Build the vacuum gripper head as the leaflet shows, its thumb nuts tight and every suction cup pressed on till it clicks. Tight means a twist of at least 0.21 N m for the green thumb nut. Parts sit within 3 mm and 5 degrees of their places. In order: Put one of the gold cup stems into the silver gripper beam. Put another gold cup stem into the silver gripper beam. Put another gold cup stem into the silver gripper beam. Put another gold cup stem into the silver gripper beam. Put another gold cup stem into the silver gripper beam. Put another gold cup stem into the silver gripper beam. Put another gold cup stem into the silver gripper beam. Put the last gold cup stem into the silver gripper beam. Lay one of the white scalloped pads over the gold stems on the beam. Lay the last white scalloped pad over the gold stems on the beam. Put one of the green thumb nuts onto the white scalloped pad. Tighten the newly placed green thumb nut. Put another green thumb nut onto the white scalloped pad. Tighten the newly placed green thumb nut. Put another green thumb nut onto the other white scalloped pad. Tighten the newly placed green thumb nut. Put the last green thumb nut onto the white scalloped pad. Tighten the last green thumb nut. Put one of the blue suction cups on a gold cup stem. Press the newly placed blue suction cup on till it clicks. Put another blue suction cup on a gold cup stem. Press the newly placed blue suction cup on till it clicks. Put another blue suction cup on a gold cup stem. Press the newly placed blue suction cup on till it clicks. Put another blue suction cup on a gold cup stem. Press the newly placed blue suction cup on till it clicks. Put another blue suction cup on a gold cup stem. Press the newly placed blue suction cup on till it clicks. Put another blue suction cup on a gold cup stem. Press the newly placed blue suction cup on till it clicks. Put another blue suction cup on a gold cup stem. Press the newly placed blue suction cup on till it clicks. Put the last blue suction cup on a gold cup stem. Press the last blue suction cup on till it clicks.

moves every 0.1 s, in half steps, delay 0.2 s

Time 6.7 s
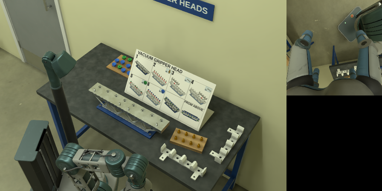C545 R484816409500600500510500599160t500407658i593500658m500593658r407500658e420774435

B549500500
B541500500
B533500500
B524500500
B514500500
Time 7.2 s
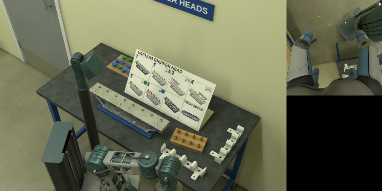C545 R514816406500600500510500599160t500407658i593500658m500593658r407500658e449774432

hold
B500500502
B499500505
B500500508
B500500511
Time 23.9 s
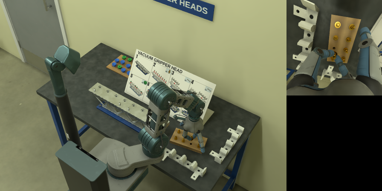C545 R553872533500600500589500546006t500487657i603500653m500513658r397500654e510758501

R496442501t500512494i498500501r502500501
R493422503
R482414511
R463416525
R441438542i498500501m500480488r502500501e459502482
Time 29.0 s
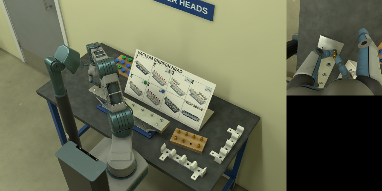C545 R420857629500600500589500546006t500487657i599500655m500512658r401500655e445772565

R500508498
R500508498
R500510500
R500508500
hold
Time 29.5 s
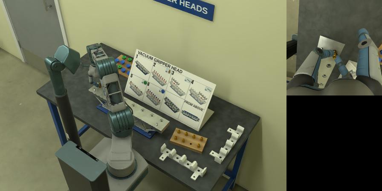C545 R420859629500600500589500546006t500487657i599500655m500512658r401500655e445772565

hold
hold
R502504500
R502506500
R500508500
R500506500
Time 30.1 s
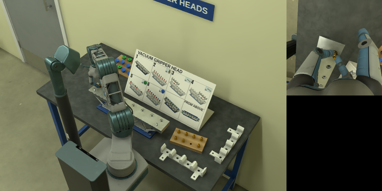C545 R420860629500600500589500546006t500487657i599500655m500512658r401500655e445772565

R500504500
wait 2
Rt500506497m500490494
Rt500500501m500500501
Rt500498500m500502500
Rt500496500m500504500
Rt500490499i507500496m500510499r493500496
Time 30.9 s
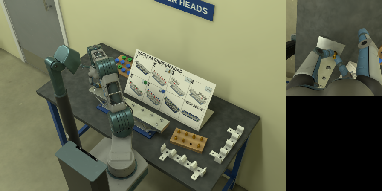C545 R420861629500600500589500546007t500486658i599500655m500513658r401500655e445773565

Rt500489500i514500491m500512500r486500491
Rt500490500i518500488m500512500r482500488
Rt500493500i516500489m500509500r486500490
Ri514500489m500504500r486500489
Rt500503499i507500494m500494498r492500494
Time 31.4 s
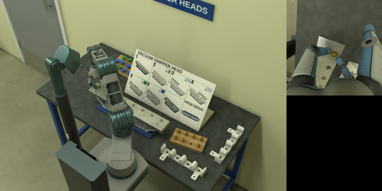C545 R420861629500600500589500546029t500475657i613500647m500524657r387500647e445773565

Rt500509498i498500501m500486496r500500501
Rt500514495i493500505m500480492r507500505
Rt500510496i493500505r507500506
R500496500t500495503i504500497m500509504r495500496
R500480500t500491505i505500497m500515507
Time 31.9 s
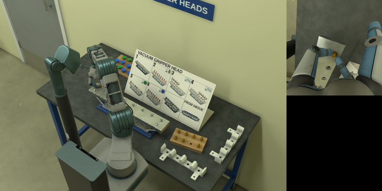C545 R420862629500600500589500546009t500484654i617500643m500512652r383500644e445773565

R500460500t500489505m500517507
R502452498t500496501i504500497m500508502
R500456498m500501500
R500474500
Rt500501500
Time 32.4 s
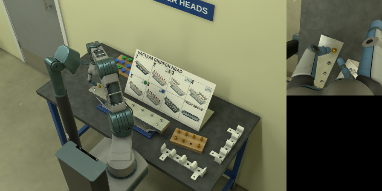C545 R420854629500600500589500546033t500474658i622500640m500526658r376500639e445771564

hold
hold
hold
R507486493t500502499m500498499
R520474483t500501500m500499500
R545478466500502500500e541474467
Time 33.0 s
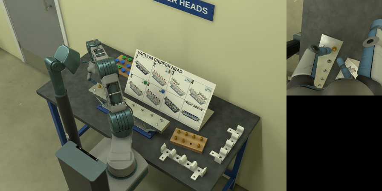C545 R420852629500600500589500546030t500475658i624500638m500525658r376500638e445771563

R569492450500504500500e556468454
R584498443500504500500
R585498439500504500500
R583498439498504500500
R585498439498504500500
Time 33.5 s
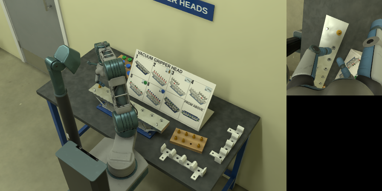C545 R435848618500600501590499544028t500476658i624500638m500524658r376500638e456764553

R585500441498504500500
R585500441498504500500
R585500439498504500500
R585500439498504500500
R585500441498504500500
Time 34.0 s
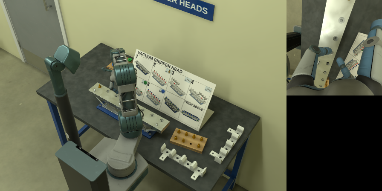C545 R458848602500600501591500541028t500476658i624500638m500524658r376500638e469758537

R584498443498504500500
R585498441498504500500
R585498439498504500500
R585500439500504500500
R585498439500504500500
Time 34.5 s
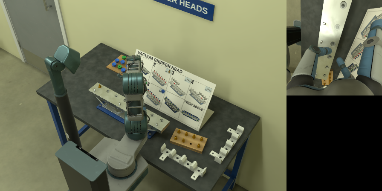C545 R480848586500600500593500538028t500476658i624500638m500524658r376500638e479757520

R585498439498504500500
R585500441498504498500
R584502443498504498500
R585502441498506500500
R587500439e519502465
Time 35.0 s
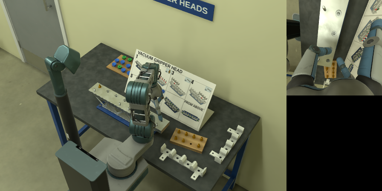C545 R502848571500600501594500535028t500476658i624500638m500524658r376500638e485757506

R587500439500504500500e520500469
R585500439500504498500e517498475
R583502441498504498500e516498483
R583502441498504500500
R585500441500506500500
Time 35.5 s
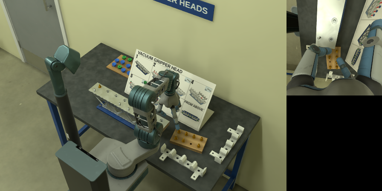C545 R525848555500600500595500531028t500476658i624500638m500524658r376500638e489758497

R585498441
R585498439498504498500
R585502439498504498500
R582508443500504498500
R575528447500504498500
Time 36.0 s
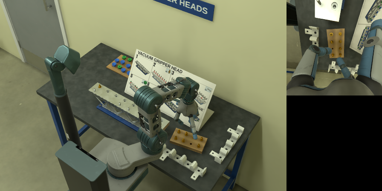C545 R547848539500600500596500528028t500476658i624500638m500524658r376500638e495757495

R564552455500504500500
R542578471
R521594488
R504594499
R500584502m500499500
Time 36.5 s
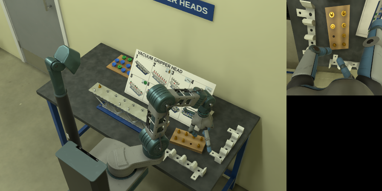C545 R563861528499600500597501525028t500476658i624500638m500524658r376500638e509757497

R498566502
R498550500t500502499m500498499
R500538500t500501500m500499500
R500532500
R498520500
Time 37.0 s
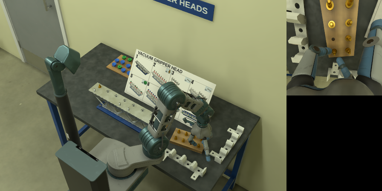C545 R563879527499600500597501525026t500477657i624500638m500523657r376500638e520761503

hold
hold
hold
Rt500506500m500495500
hold
Rt500506500m500495500
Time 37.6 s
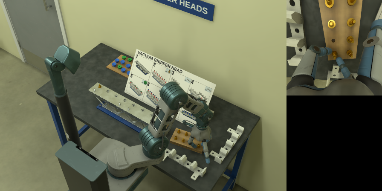C545 R563882527500600500597500525026t500477658i624500638m500522658r376500638e523762505

Rt500506500m500495500
Rt500506500m500495500
Rt500506500m500495500
Rt500501499m500499499
Rt500505497i499500501m500492496r501500501
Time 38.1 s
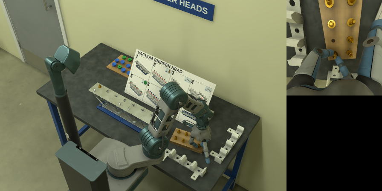C545 R563882527500600500597500525010t500486658i624500638m500516658r376500638e523762505

Rt500509494i496500504m500485491r504500504
Rt500512493i493500506m500481489r507500506
Ri493500506r507500506
Ri493500506r507500506
Ri493500505r507500505
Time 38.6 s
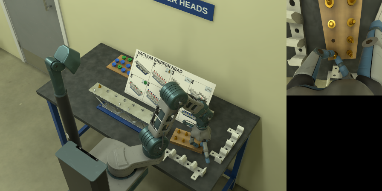C545 R563882527500600500597500525006t500489657i621500641m500514657r379500641e523762505

Ri493500505r507500505
hold
Ri493500504r507500504
R500494500
R500486500i494500503r506500503
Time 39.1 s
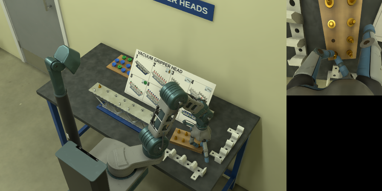C545 R563882527500600500597500525006t500489657i611500649m500514657r389500649e523762505

R500480500i494500503r506500503
R500480500i494500503r507500503
R500478500i494500503r506500503
R500472500
R502458500
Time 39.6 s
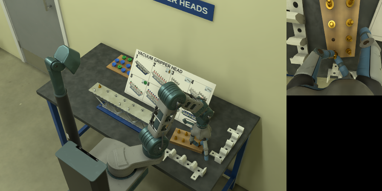C545 R563879527500600500597500525006t500489657i603500653m500514657r397500653e521761504

R502438500
R500420502
R498408502e453488469
R488406508498500500500e452492472
R472412519
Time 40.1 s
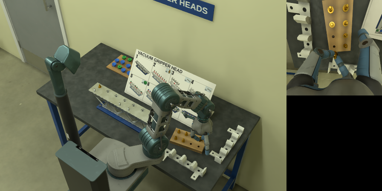C545 R563866528500600501597500525006t500489657i598500655m500514657r402500656e512758499

R450434537
R429462551500498502500
R418486557500496502500
R415496559500496502500
R415500559500496500500
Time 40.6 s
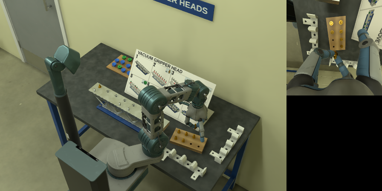C545 R554847534501600500597499526006t500489657i598500656m500514657r402500656e499757494

R415500559500496500500
R415500559500496502500
R415500561500496502500
R415500559
R416500557502496502500
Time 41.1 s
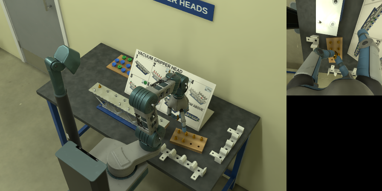C545 R534846548501600500596499529006t500489657i598500656m500514657r402500656e490758496

R417498559502496502500e494500519
R417498561
R415498561500496500500
R413500559
R415500559502496500500
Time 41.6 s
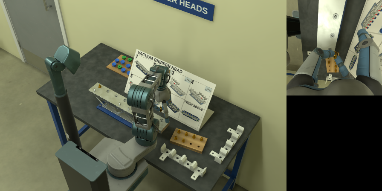C545 R510846566500600500595500531006t500489657i598500656m500514657r402500656e487758501

R418500557502496502500
R418500557500496502500
R417500559500496500500
R415500561502496500500t500510495m500481489
R415498559502496500500
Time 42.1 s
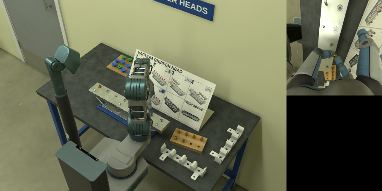C545 R487846581500600499594500535006t500489657i598500656m500514657r402500656e482757513

R415498559
R415500561502496502500
R413500559502496502500
R416500557502496500500
R415498559
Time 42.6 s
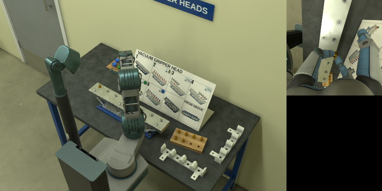C545 R465846597500600500593500537006t500489657i598500656m500513657r402500656e474757529

R415500559500496500500
R418502557
R425502553502496500500
R439510543
R460526527
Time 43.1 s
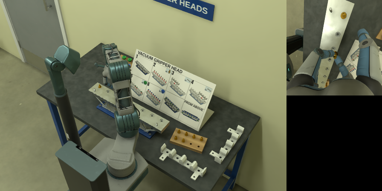C545 R443846612501600499592500540006t500489657i598500656m500513657r402500656e461761546

R481538513
R495540505
R500530500
R502516498
hold
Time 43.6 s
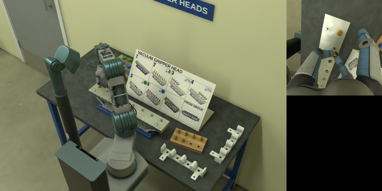C545 R433853619501600500591500541006t500489657i598500656m500513657r402500656e454764554

hold
R500498500
hold
hold
R498506498
R499510496
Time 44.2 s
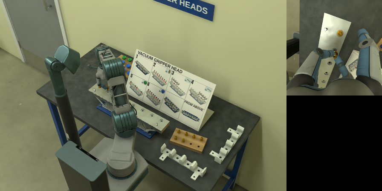C545 R433855619500600500591500541006t500489657i598500656m500513657r402500656e455765555

R498512498
R500510500
R500508500
R500508498
R500510498
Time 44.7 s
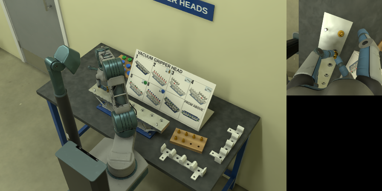C545 R433857619500600500591500541006t500489657i598500656m500513657r402500656e454765555

R500512500
R500512500
R500512500
hold
hold
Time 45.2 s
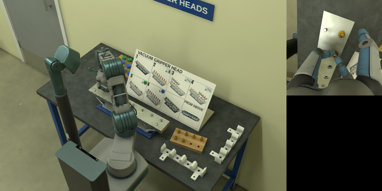C545 R433860618500600500591500541006t500489657i598500656m500513657r402500656e454765556

hold
Rt500508496m500486492
Rt500503499m500495498
Rt500499500m500501500
Rt500497500m500503500
Rt500495499m500505499
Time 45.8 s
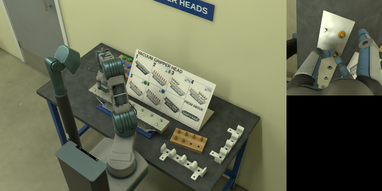C545 R433861618500600500591500541006t500488657i598500656m500513657r402500656e454766556

Rt500492500i513500493m500507500r487500493
Ri515500491m500505500r485500491
Ri518500489r485500491
Rt500499500i514500490r486500490
Ri512500491r489500492
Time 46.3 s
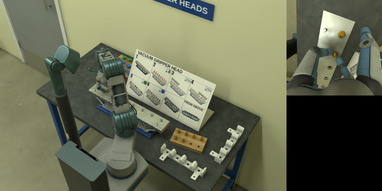C545 R433861618500600500591500541021t500480657i607500651m500520657r394500651e454766556

Rr490500492
hold
Ri502500498
hold
R500490498i501500499
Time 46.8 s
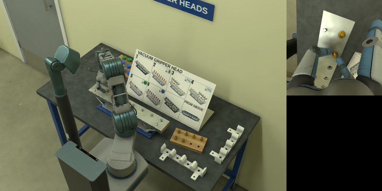C545 R433861618500600500591500541023t500479657i623500639m500521657r377500639e454766556

R500472498
R502452498
R507440497
R525446485
R558468464
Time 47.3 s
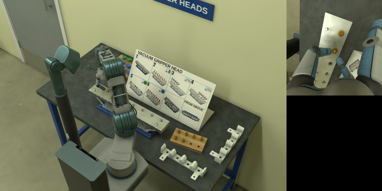C545 R433854618500600500591500541023t500479657i624500639m500521657r376500638e455764554

R583488449
R592498444
R592500444498498500500t500499500e559486446
R590500446
R592500444
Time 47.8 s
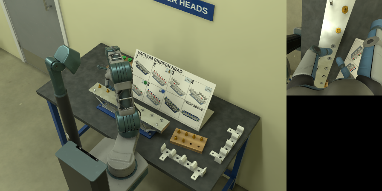C545 R451848608500600501591500542023t500479657i624500639m500521657r376500638e464759542

R590500444
R592498444
R592500444498498500500
R592500444m500501500
R592500444
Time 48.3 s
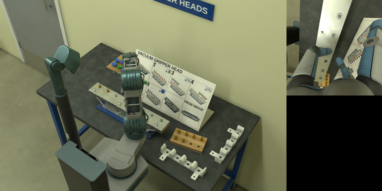C545 R475848593500600500591500542024t500478657i624500639m500521657r376500638e477757527

R592500444
R592502444500500500500
R592500446t500499500
R592500446
R592500446
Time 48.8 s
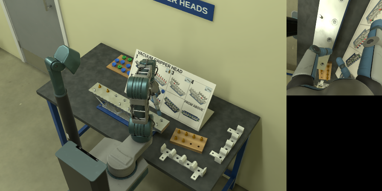C545 R499848578500600501590500543025t500478657i624500639m500522657r376500638e485757513

R592500444
R592498444498498500500m500501500
R590500444
R590502444
R590500444500500498500
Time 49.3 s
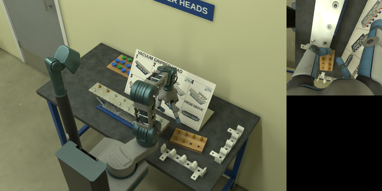C545 R523848564499600500590501544026t500477657i624500639m500522657r376500638e491757505

R588512448t500499500
R580534452
R562562463
R535584476
R512594488
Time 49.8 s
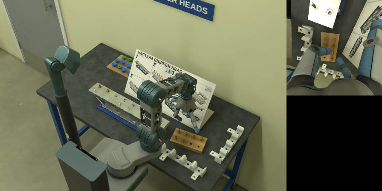C545 R545853550499600500589501545027t500476657i624500639m500523657r376500638e499757503

R500592498
R498580502t500502499m500497499
R498560502t500505498i497500503m500492497r503500503
R498544502t500501500i500500499m500498500r500500499
R498538502t500503499i499500501m500495498r501500501
